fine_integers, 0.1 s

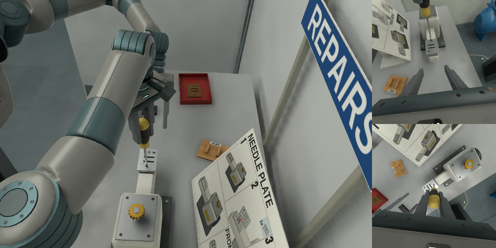R 510 109 264, 1 0 -100, -50 -87 -1, 29. L 476 257 130, 17 -65 -74, -97 -24 -1, 70. Base. Camera 724 -343 870, -15 64 -75, 96 27 4
51020,10869,26365,-30303,8087,-74,2883,47594,25705,12979,20351,-15909,7882,6965,0,0,0

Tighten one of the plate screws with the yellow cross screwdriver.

50935,10888,26617,-30298,8083,-69,0,47590,25712,12988,20353,-15910,7883,6964,8,-3,4
